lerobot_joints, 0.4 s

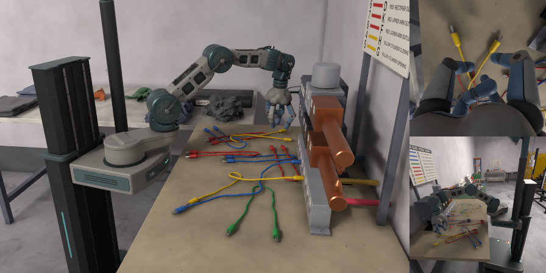R joints -55 16 46 59 -14 77 155, 511 469 76, -7 1 -100, -21 -98 0, 25, tips 0 -22 157, 49 0 157, 0 22 158, 23 0 98. Torso joints 555. Base. Camera 758 -962 601, -35 86 -38, 93 36 -2
{"j1.pos": -55.1, "j2.pos": 15.7, "j3.pos": 45.6, "j4.pos": 59.1, "j5.pos": -13.6, "j6.pos": 77.3, "j7.pos": 154.9, "grip.pos": 15, "thumb_x.pos": 0.0, "thumb_y.pos": -22.2, "thumb_z.pos": 157.3, "index_x.pos": 49.5, "index_y.pos": 0.0, "index_z.pos": 157.5, "middle_x.pos": 0.0, "middle_y.pos": 21.5, "middle_z.pos": 157.9, "ring_x.pos": 23.4, "ring_y.pos": 0.0, "ring_z.pos": 98.3, "t1.pos": 555.1, "forward.pos": 0.0, "left.pos": 0.0, "turn_left.pos": 0.0}

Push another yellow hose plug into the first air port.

{"j1.pos": -49.3, "j2.pos": 9.9, "j3.pos": 57.4, "j4.pos": 42.4, "j5.pos": -15.5, "j6.pos": 82.8, "j7.pos": 138.5, "grip.pos": 16, "thumb_x.pos": 0.0, "thumb_y.pos": -22.1, "thumb_z.pos": 157.3, "index_x.pos": 49.5, "index_y.pos": 0.0, "index_z.pos": 158.0, "middle_x.pos": 0.0, "middle_y.pos": 21.7, "middle_z.pos": 158.4, "ring_x.pos": 23.5, "ring_y.pos": 0.0, "ring_z.pos": 99.0, "t1.pos": 555.1, "forward.pos": 0.0, "left.pos": 0.0, "turn_left.pos": 0.0}
